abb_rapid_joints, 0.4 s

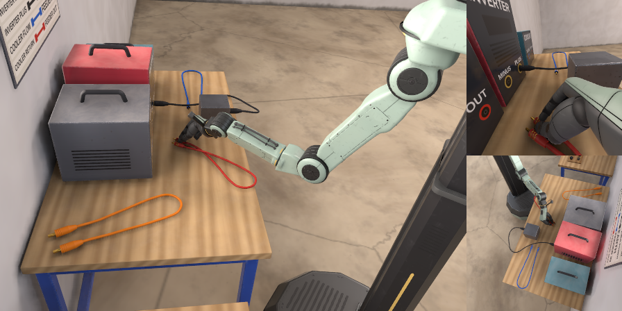R joints -3 20 80 -25 -53 87, 794 -12 824, 57 29 -77, 45 -89 0, 0, tips 20 45 148, 22 68 149, 8 53 80, -13 50 71. Torso joints 625. Base. Camera 38 995 1725, 36 -70 -61, -85 -52 8
MoveAbsJ [-2.8,19.7,79.5,-25.4,-52.9,86.7], vmax, fine, tool0;
g_MoveTo 0.0;
Set_thumb [20.4,45.1,148.1];
Set_index [21.8,67.9,149.4];
Set_middle [8.4,52.6,80.2];
Set_ring [-13.5,50.2,70.9];
Set_torso [625.5];
Set_base [0.0,0.0,0.0];

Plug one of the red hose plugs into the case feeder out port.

MoveAbsJ [-5.6,22.2,77.2,-31.5,-60.8,97.8], vmax, fine, tool0;
g_MoveTo 0.4;
Set_thumb [20.4,44.0,148.1];
Set_index [21.8,68.8,149.4];
Set_middle [8.4,52.6,80.3];
Set_ring [-13.5,50.2,70.1];
